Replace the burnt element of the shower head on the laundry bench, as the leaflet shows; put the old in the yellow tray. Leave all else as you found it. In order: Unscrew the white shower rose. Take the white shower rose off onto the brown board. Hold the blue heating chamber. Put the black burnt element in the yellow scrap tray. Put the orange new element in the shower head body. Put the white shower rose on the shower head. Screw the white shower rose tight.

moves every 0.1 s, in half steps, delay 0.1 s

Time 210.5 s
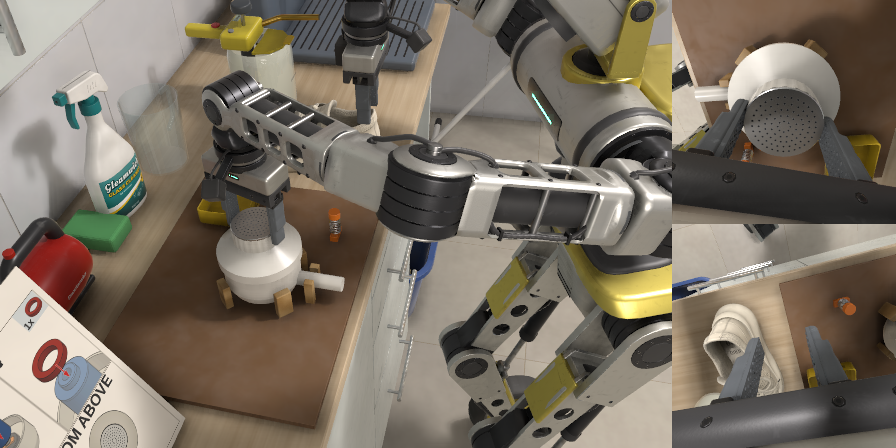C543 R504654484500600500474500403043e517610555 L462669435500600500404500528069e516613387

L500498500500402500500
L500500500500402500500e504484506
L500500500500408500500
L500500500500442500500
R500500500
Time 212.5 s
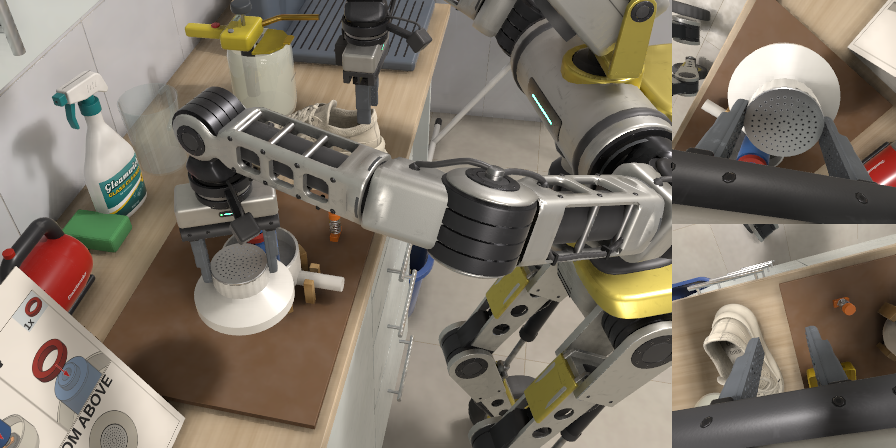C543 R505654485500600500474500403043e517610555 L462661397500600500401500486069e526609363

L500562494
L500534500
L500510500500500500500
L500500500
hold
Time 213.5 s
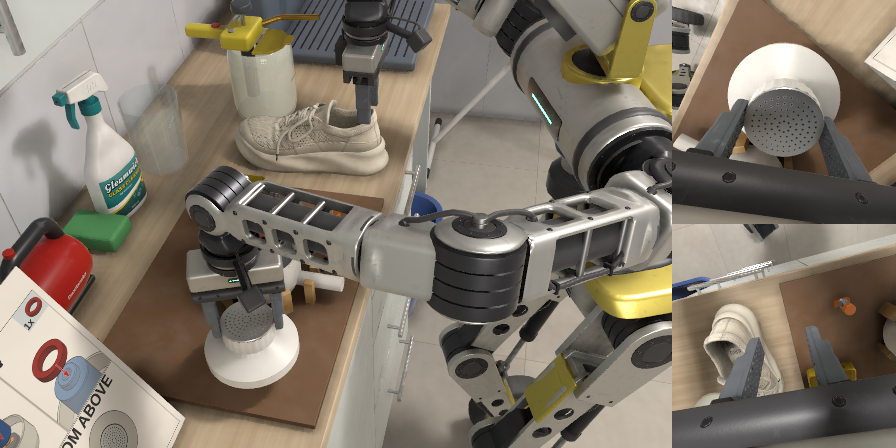C543 R504654485500600500474500403043e517610555 L461680396500600500401500486069e524617361

L500544502
L500520502500500500514
hold
hold
hold
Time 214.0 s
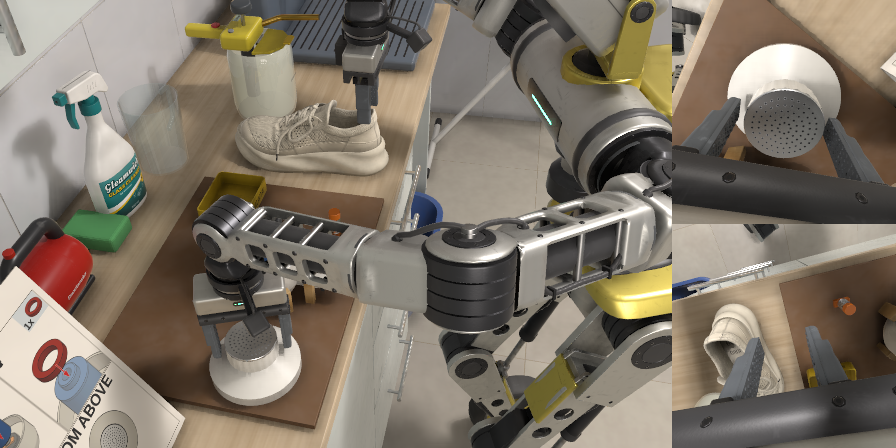C543 R505654485500600500474500403043e517610555 L461687396500600500401500486083e524619362

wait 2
L500468500
L500434502
L500414508
L502410518500500500495
L502422544
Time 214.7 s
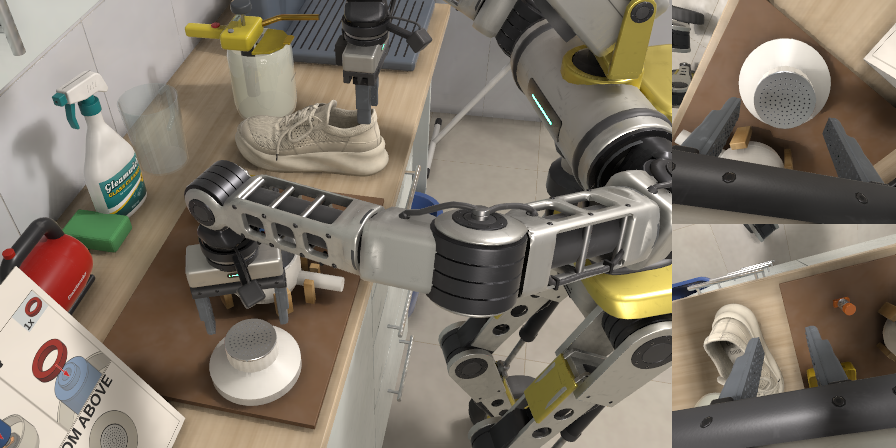C543 R505654484500600500474500403043e517610555 L462668399500600501401500486078e525612363

L499442570
L499468588
L499486596
L499498598
L499504596
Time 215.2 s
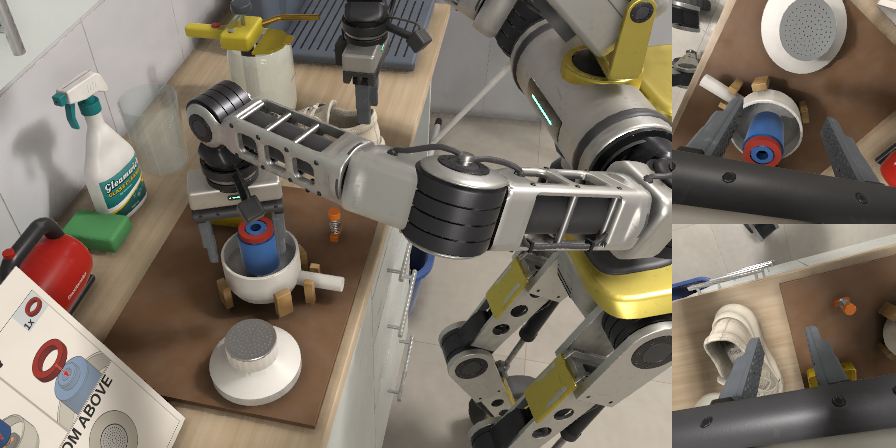C543 R505654485500600500474500403043e517610555 L462661421500600500401500486078e520608378

L499506582
L500504560
L500502532
hold
hold
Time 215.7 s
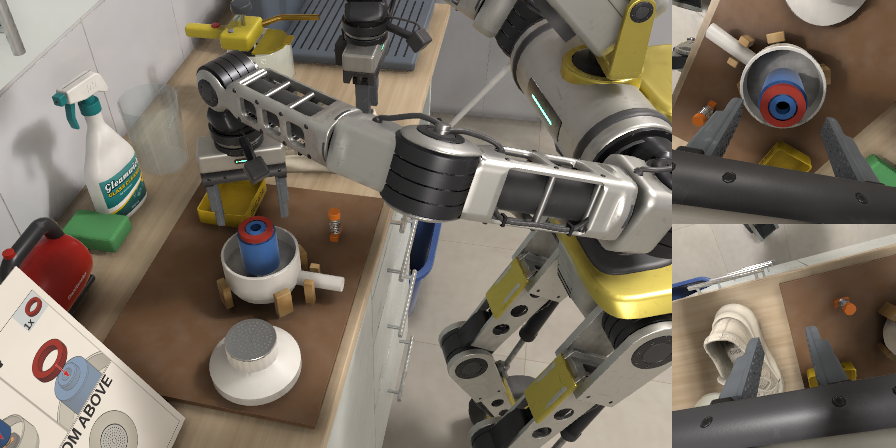C543 R505654484500600500474500403043e517610555 L462662435500600500401500486078e517609388

hold
L500526502500502500494
L500554502
L500564500
L500558500
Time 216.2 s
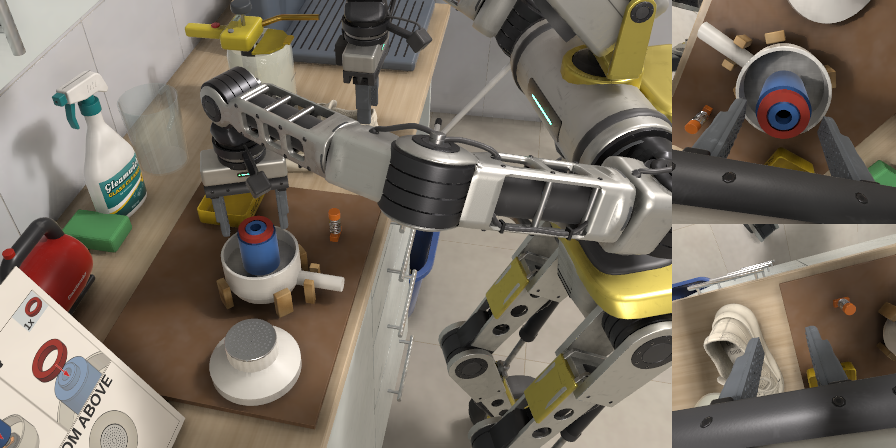C543 R504654485500600500474500403043e517610555 L462671435500600500401500487072e516613387

L502538502
L500518500
L500506500
hold
L500500500500500500469
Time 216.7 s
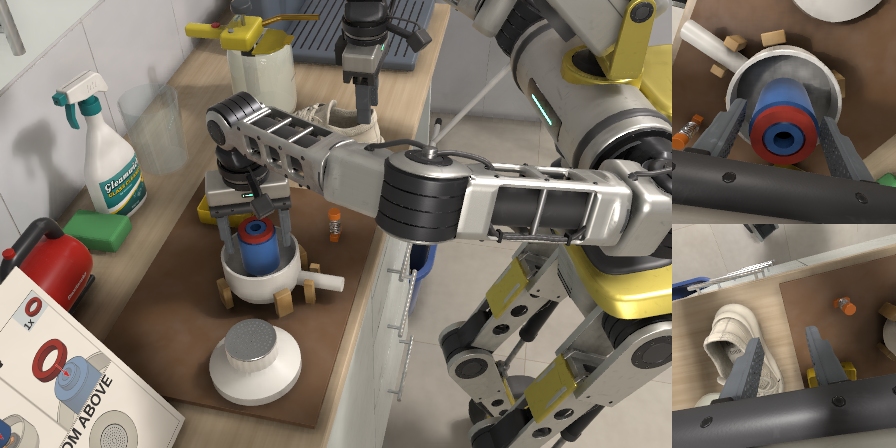C543 R505654485500600500474500403043e517610555 L462677435500600500401500487071e515615387

hold
hold
hold
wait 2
R476508472 L500462500
R452516442 L500426498
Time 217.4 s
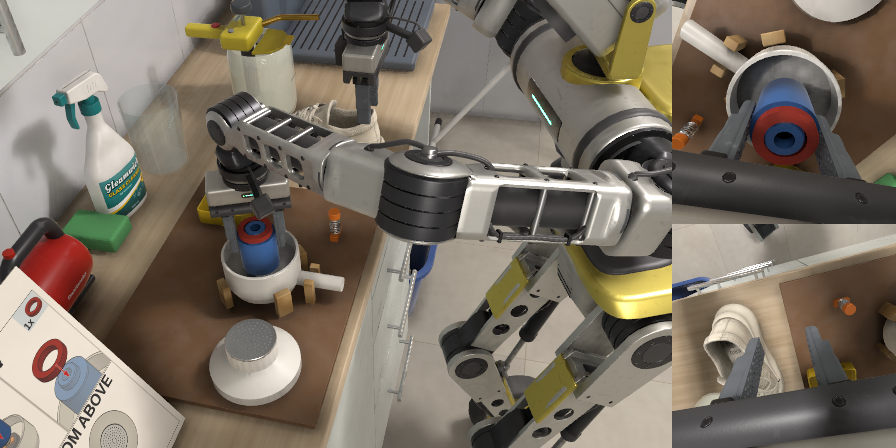C543 R503654482500600500474500403043e516610553 L462674435500600500401500487055e515614387

R439520424e455492424 L496412482
R433520418 L496420460
R429520415 L493450428
R427522413 L491484402
R427522413 L489502390
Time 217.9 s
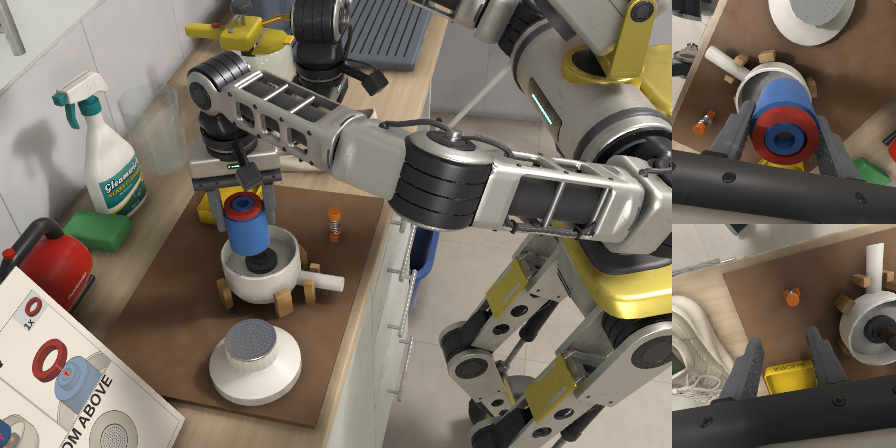C543 R484660461500600500474500403043e504611530 L460658421500600500401500487055e519607379

R427520413 L489502390
R429520415 L491502392
R429522417 L489504396
R439520428 L489504410
R452514444 L493502430
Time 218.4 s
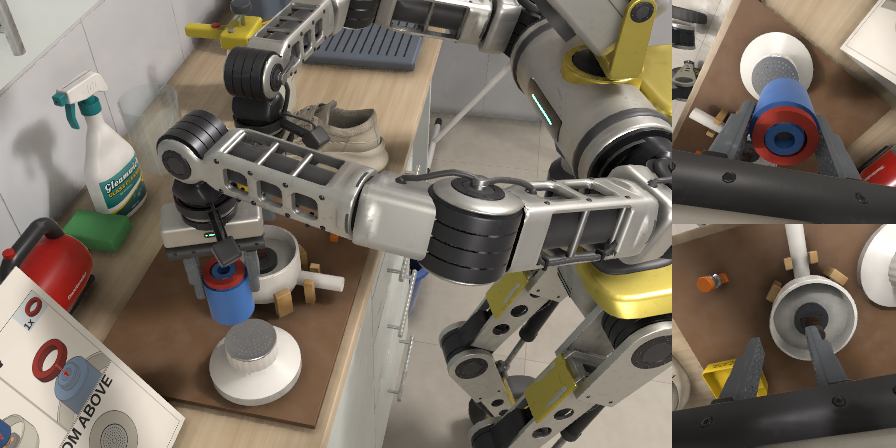C543 R464666437500600500474500403043e500616502 L457659390500600501401500487055e524610366

R474508470 L496500462
hold
hold
L500498502
R500502498500500500494
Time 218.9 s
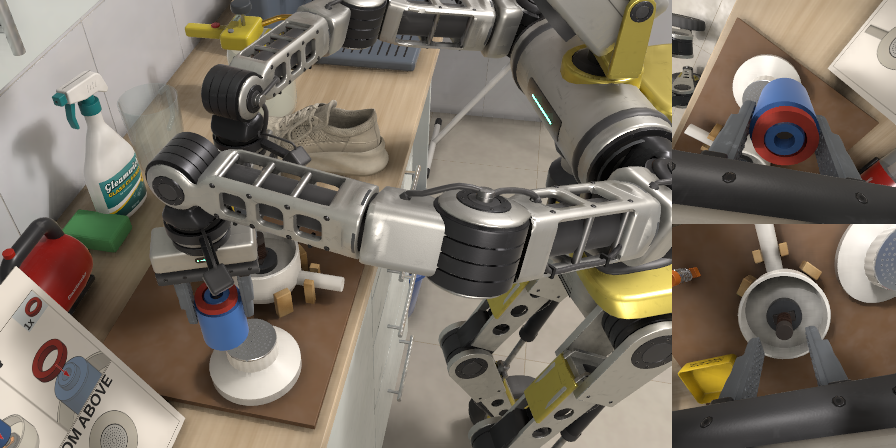C543 R462666435500600500474500403043e500617496 L456659388500600500401500487055e525610364

R498516500
R498532500
R498540502
R498538502
R498526500
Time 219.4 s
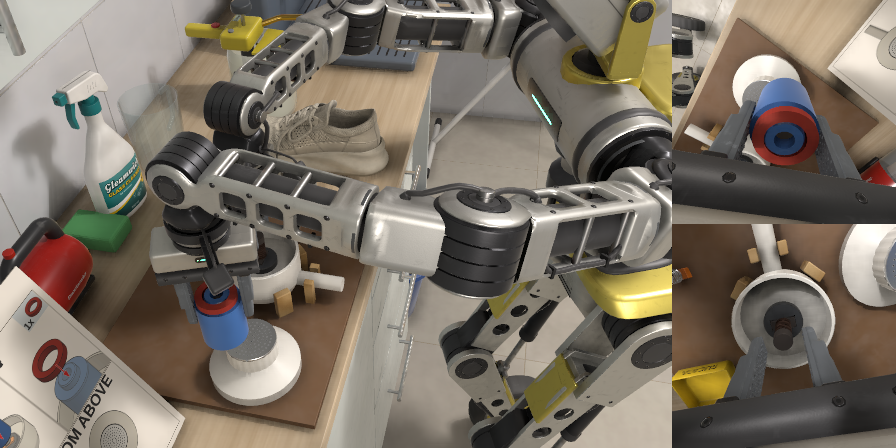C543 R462674435500600500474500403037e500621496 L456659388500600500401500487055e525610364

R500514500
hold
hold
hold
R500500500500500500471
hold
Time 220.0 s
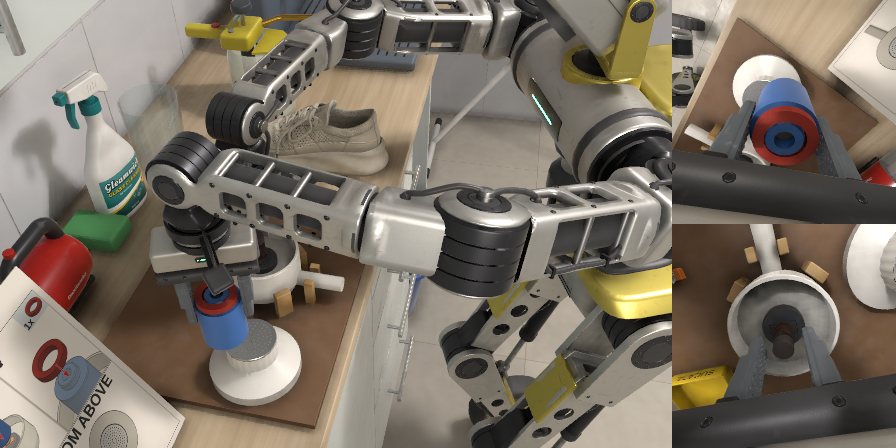C543 R462676435500600500474500403029e499622496 L456659388500600500401500487055e525610364

hold
hold
R500498500500506500500
R500496500500514500500
R498492500
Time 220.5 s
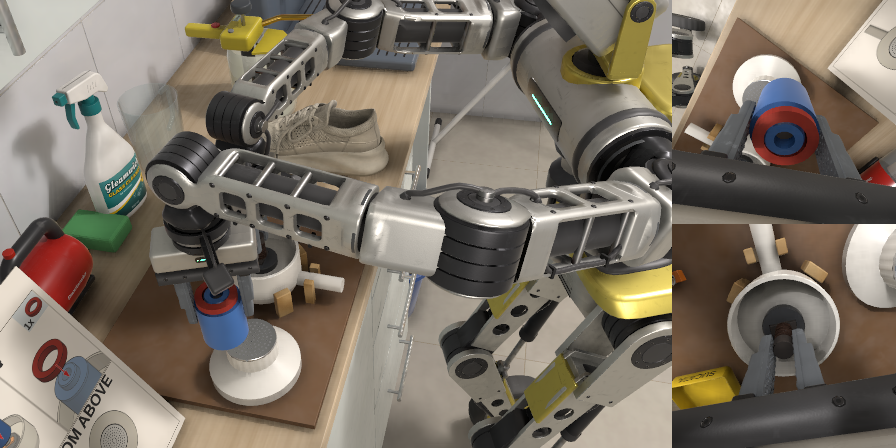C543 R462675435500600500469500405018e499622497 L457659388500600500401500487055e525610364

R498492500500494500500
R498486500500488500500
R500474500
R500474500
R500486500
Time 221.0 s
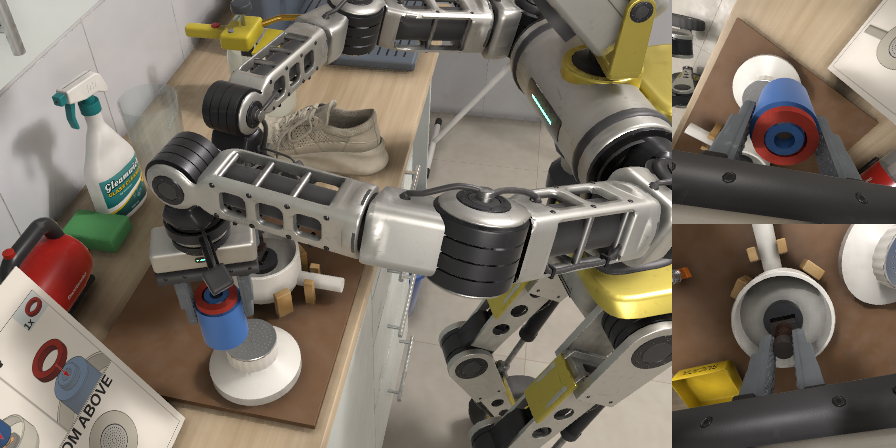C543 R462671435500600500474500404018e500619496 L457659388500600500401500487055e525610364

hold
hold
hold
R496474516
R488454536
R477466568e498476552
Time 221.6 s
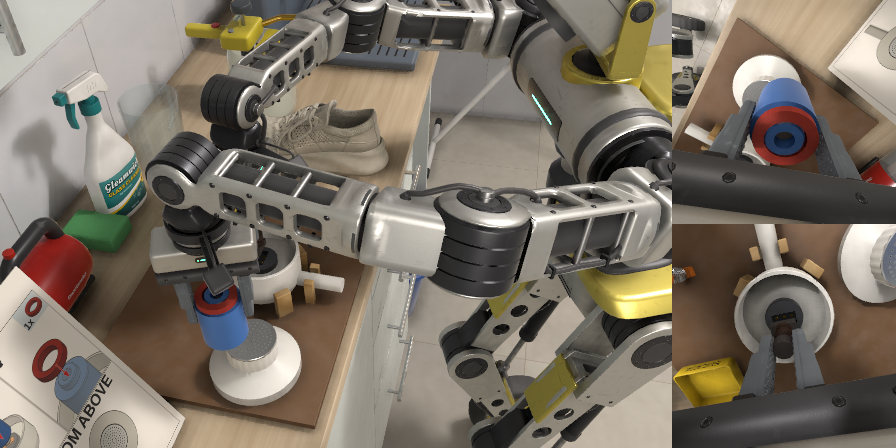C543 R461666437500600500474500404018e500617498 L456659387500600500401500487055e525610364

R469494592500498500500
R465508602
R465512602
R467510602
R467512600
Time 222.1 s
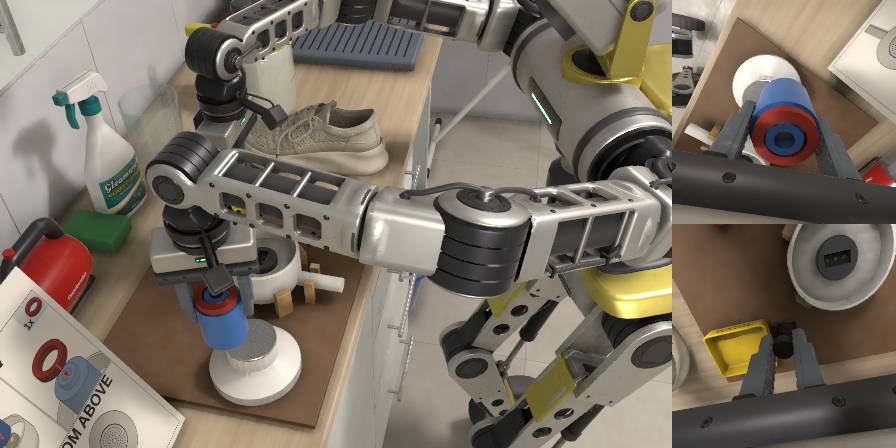C543 R452666462500600499474499403018e500617519 L456659388500600500401500487055e525610364

R467522596
R471536584
R482550554
R490554524
R496534506
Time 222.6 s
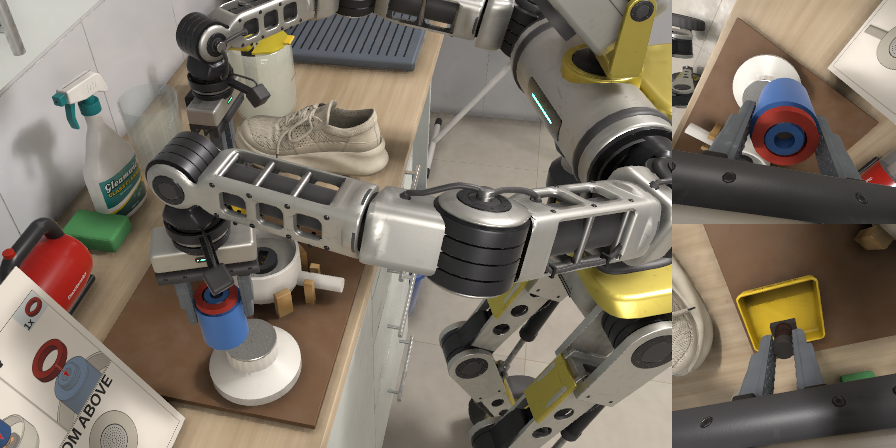C543 R445675483500600500474500403018e501623529 L456659388500600500401500487055e525610364

hold
R502500500
hold
R500504498
R500518498
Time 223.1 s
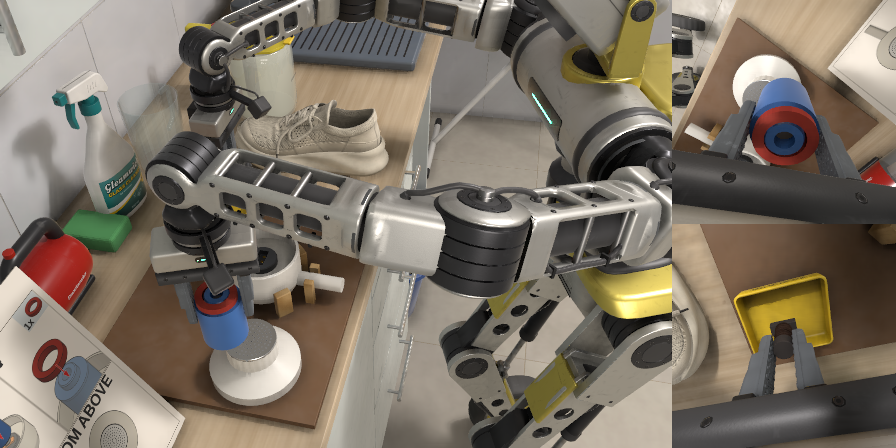C543 R445678483500600500474500403018e501624530 L456659388500600500401500487055e525610364

R500536498
R500544500
R498540500
R500528500
R500514500500500500518
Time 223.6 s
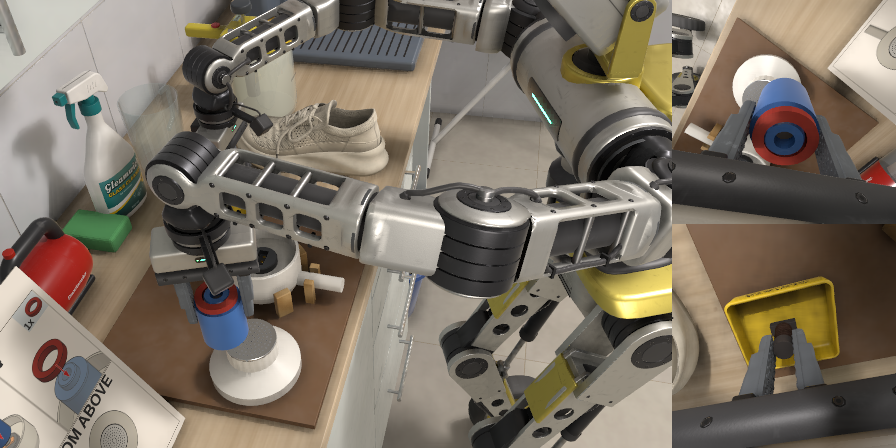C543 R445688483500600500474500403018e500628530 L456659388500600500401500487055e525610364

R500506500
hold
hold
hold
hold
R504468500
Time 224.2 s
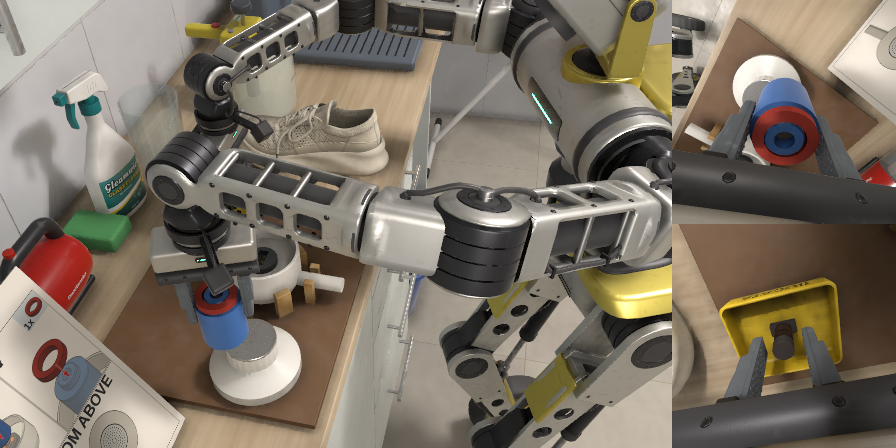C543 R445688483500600500474500403036e500628530 L457659388500600500401500487055e525610364

R512438496500500500510
R538440482e510460514
R566462466e512466520
R582484459e510480520
R590498455e508492518
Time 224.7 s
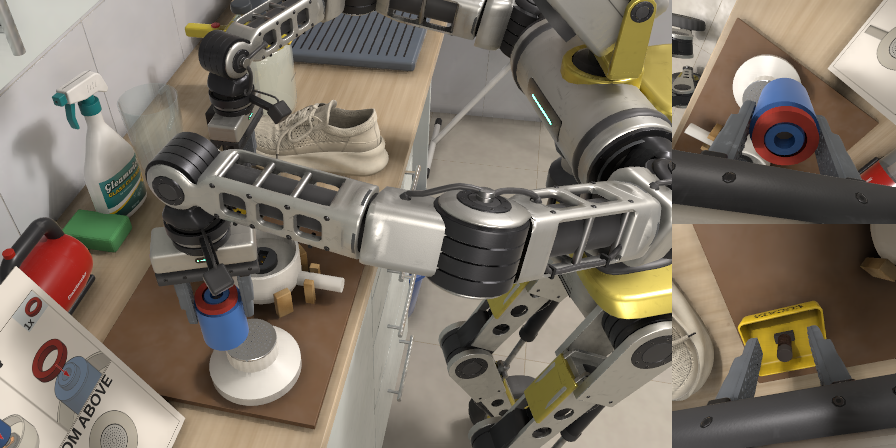C543 R460677475500600500474500403046e502621534 L457659388500600500401500487055e525610364

R592504455
R590506455
R590508455
R588506457
R576504463
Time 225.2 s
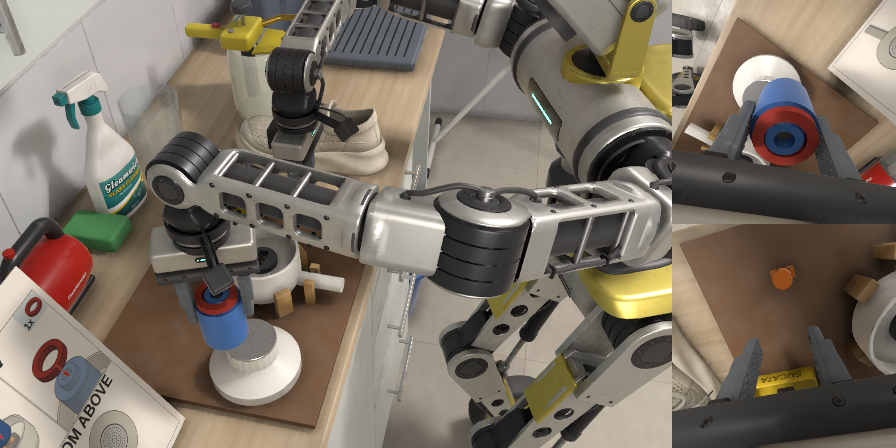C543 R482678464500600500474500403046e503619534 L456659388500600500401500487055e525610364

R556504472
R530502484
hold
hold
hold
R498520502500500500492
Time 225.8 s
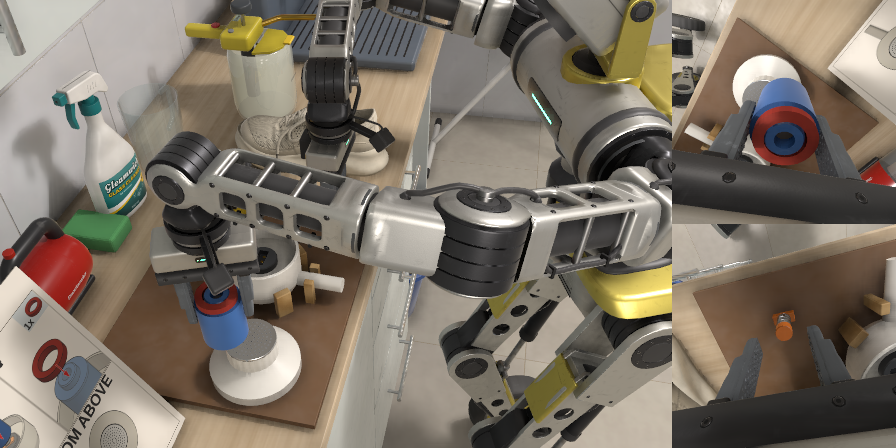C543 R490679461500600500474500403046e502619532 L456659388500600500401500487055e525610364

R496538502
R496544502
R498538500e498510500
R500528500
R500514500
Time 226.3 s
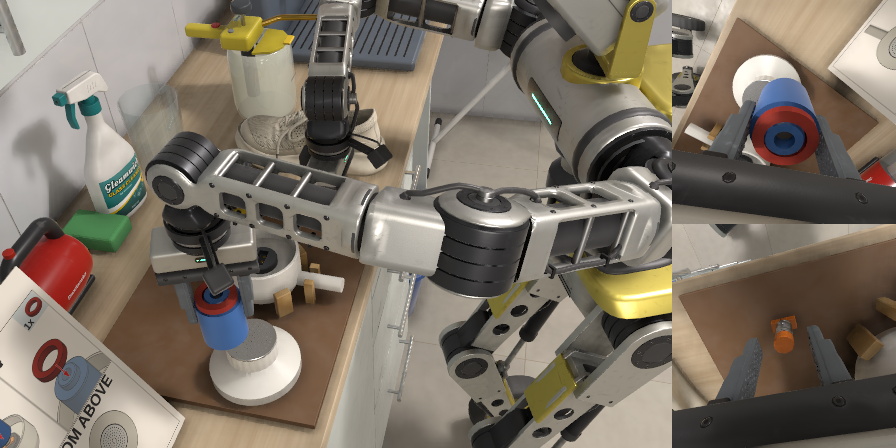C543 R489688461500600500474500403038e501623531 L456659388500600500401500487055e525610364

hold
hold
R500500500500500500469
hold
hold
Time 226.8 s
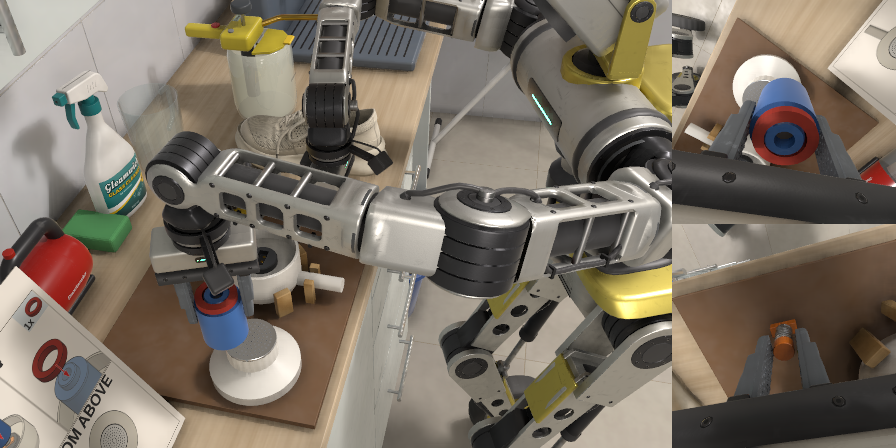C543 R490689461500600500474500403018e501623531 L457659388500600500401500487055e525610364

hold
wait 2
R500468500
R500434498
R498412498
R492408494
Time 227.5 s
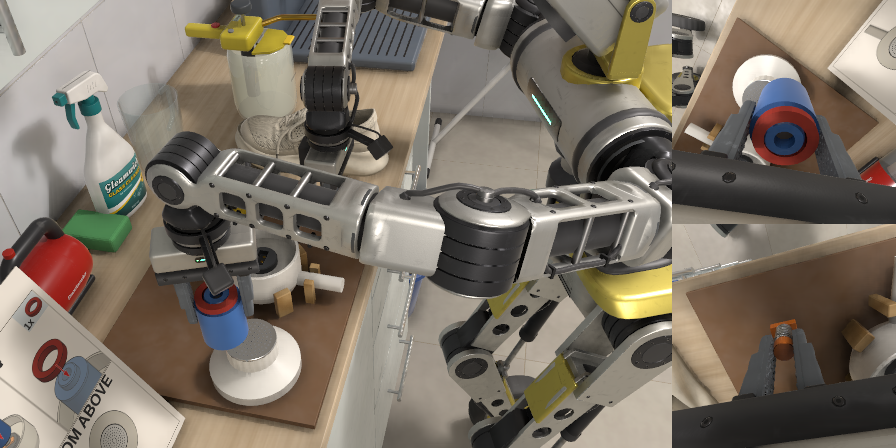C543 R489674461500600500474500403018e502618532 L457659388500600500401500487055e525610364

R472420474
R454440454
R438466440
R430484433
R429498431
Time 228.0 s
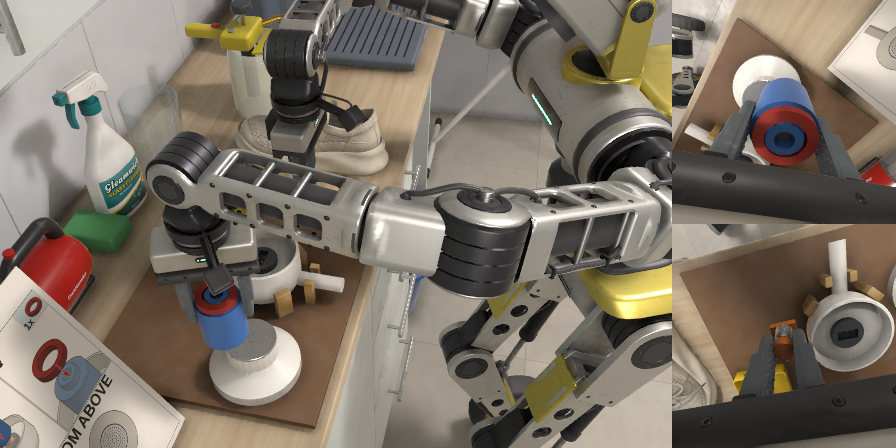C543 R474663446501600500474500403018e500613516 L456659388500600500401500487055e525610364

R431506433
R438516444
R452524456
R472534474
R488538490
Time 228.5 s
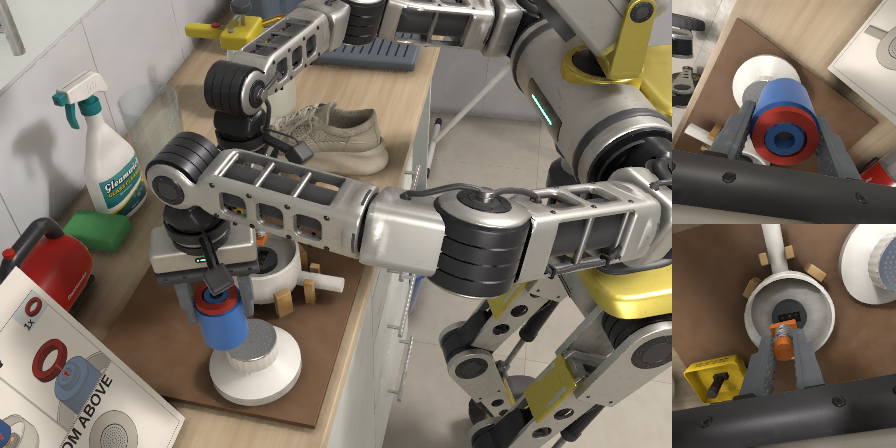C543 R462667435501600500474500403018e500618496 L456659387500600500401500487055e525610364

R496526498
hold
hold
hold
R500504502500502500500
R500510504500504500500
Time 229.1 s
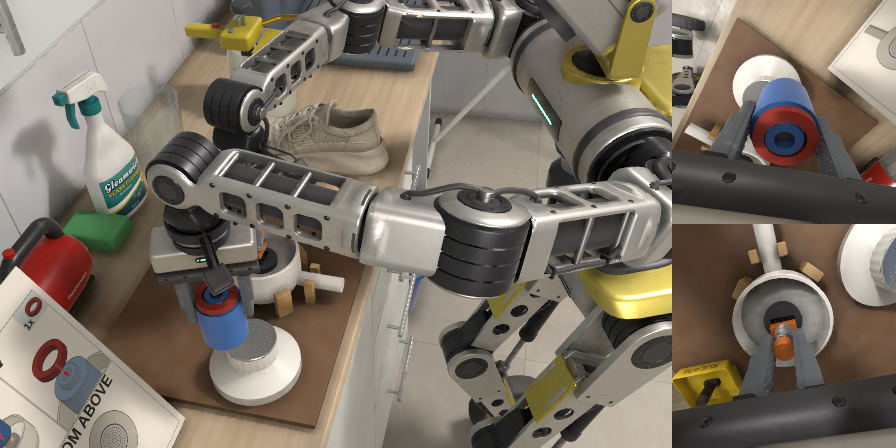C543 R462671435500600500474500404018e500620496 L456659388500600500401500487055e525610364

R500516502500504500500
R500516500
R500516500
R500516500
R500516502
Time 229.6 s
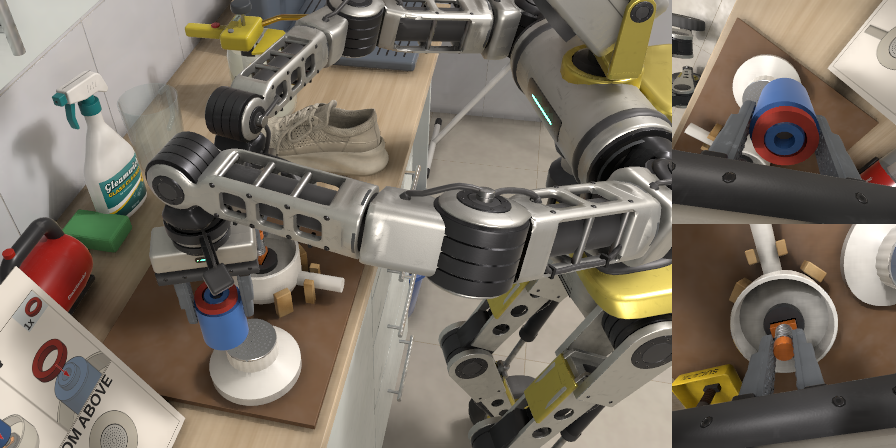C543 R462675435500600500472500404018e499622497 L457659388500600500401500487055e525610364

R500514502
R500512502
hold
hold
R498504500502500500509
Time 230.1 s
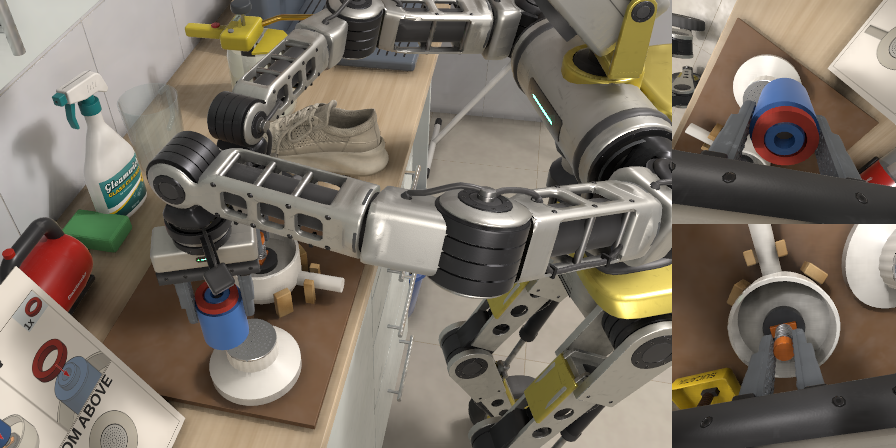C543 R462676435500600500472499404018e499622497 L457659388500600500401500487055e525610364

R498496500
R500490500
R500486500
R500488500498498500509
hold
